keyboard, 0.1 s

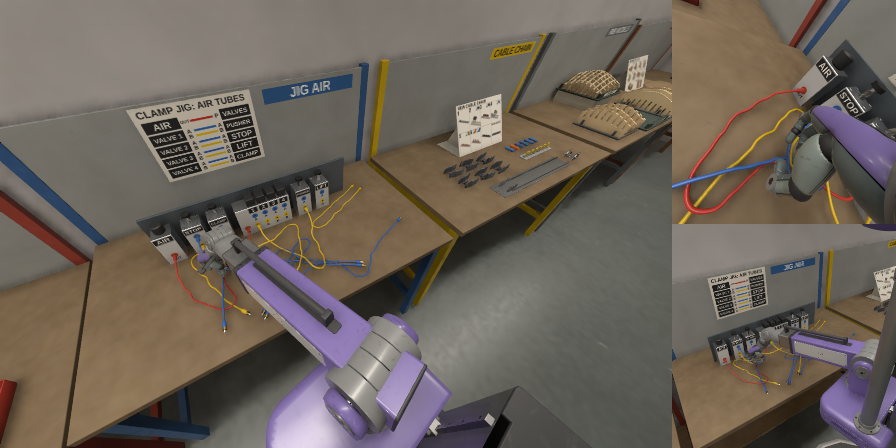R -429 753 467, 6 100 -7, -90 9 42, 11, tips 17 26 104, 17 69 106, 6 36 87, -9 32 78, -18 32 70. Base. Camera 838, 0 73 68, 100 0 0

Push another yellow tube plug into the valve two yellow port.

> d4 f2 s5 q6 x1
